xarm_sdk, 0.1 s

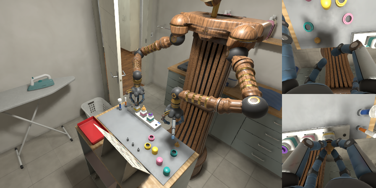R 459 -323 147, 0 1 -100, -79 -62 0, 25, tips 0 -22 179, 23 0 179, 0 22 179, -22 0 180. L 478 94 193, 0 0 -100, 66 -75 0, 26, tips 0 22 163, 144 0 160, 0 -23 163, -146 0 157. Base. Camera 1236 554 1058, -56 -60 -57, -74 67 2
right.set_servo_cartesian([459.1, -323.4, 147.2, -179.7, 0.2, -51.8])
right.set_gripper_position(109)
right.move_thumb(0.0, -22.3, 179.2)
right.move_index(23.0, 0.3, 179.0)
right.move_middle(-0.3, 22.2, 179.5)
right.move_ring(-22.0, -0.5, 179.7)
left.set_servo_cartesian([478.4, 93.9, 193.1, 180.0, 0.2, 41.2])
left.set_gripper_position(113)
left.move_thumb(0.0, 22.5, 162.7)
left.move_index(143.8, -0.2, 159.6)
left.move_middle(0.0, -23.1, 162.5)
left.move_ring(-146.0, 0.1, 157.4)
base.move(0.0, 0.0, 0.0)

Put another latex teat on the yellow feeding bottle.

right.set_servo_cartesian([459.5, -323.4, 142.8, -179.7, 0.2, -51.8])
right.set_gripper_position(43)
right.move_thumb(0.0, -18.1, 177.0)
right.move_index(15.4, 0.4, 175.4)
right.move_middle(-0.3, 15.9, 176.8)
right.move_ring(-14.6, -0.9, 176.4)
left.set_servo_cartesian([478.2, 93.9, 193.2, 180.0, 0.2, 41.2])
left.set_gripper_position(114)
left.move_thumb(0.0, 22.3, 162.6)
left.move_index(146.6, -0.2, 156.9)
left.move_middle(0.0, -23.2, 162.5)
left.move_ring(-145.7, 0.1, 158.2)
